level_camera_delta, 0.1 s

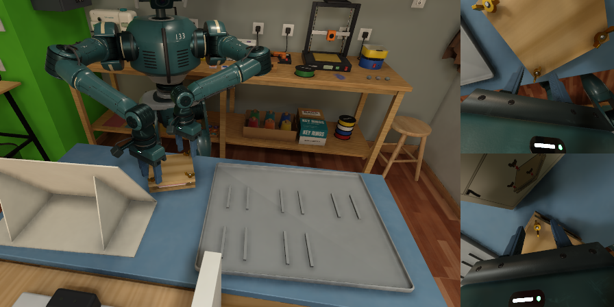R -236 560 638, 0 100 -2, -83 1 56, 52. L -142 561 781, 0 100 0, -83 0 55, 52. Base. Camera 620, 2 59 81, 100 -3 0

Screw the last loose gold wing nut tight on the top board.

R500501500500439501500 L500500500500439500500 B500500500
